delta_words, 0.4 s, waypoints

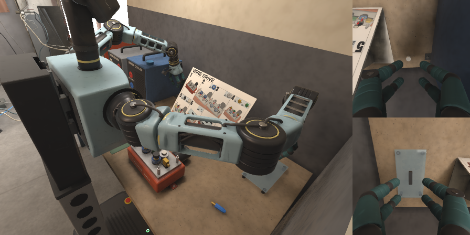R 400 478 486, 0 100 0, -65 0 76, 40, tips 19 -28 131, 19 28 131, -19 28 131, -19 -28 131. L 38 494 1051, 21 97 15, -58 0 81, 29, tips 18 23 131, 19 -23 131, -19 -23 131, -19 23 131. Base. Camera 1456, 3 58 81, 100 -6 0

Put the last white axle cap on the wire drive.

R right 0t500500500i500500500m500500500r500500500 L right 69 down 118 away 34 cw 7 open 1t500500500i500500500m500499500r500500500 B500500500
